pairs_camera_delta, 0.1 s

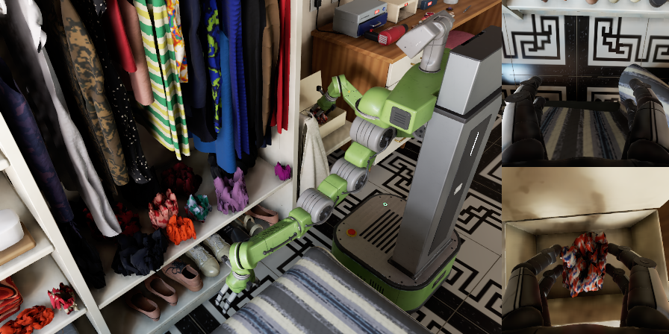R 346 -271 2170, -26 45 86, 78 -42 45, 66, tips 19 -43 149, 18 39 149, -18 38 149, -18 -44 149. L -42 429 1438, -9 67 74, 74 -45 49, 126, tips 18 74 147, 18 -74 147, -18 -74 147, -18 74 147. Camera 1262, -5 -77 -64

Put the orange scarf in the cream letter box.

R: position x=-1 y=+24 z=+22 rotation rx=+0.2 ry=-0.2 rz=+0.1 grip=-15 thumb thumb_x=+0 thumb_y=+1 thumb_z=+0 index index_x=+0 index_y=-9 index_z=-1 middle middle_x=+0 middle_y=-7 middle_z=-1 ring ring_x=+0 ring_y=+14 ring_z=-1 | L: ring ring_x=+0 ring_y=+0 ring_z=+0
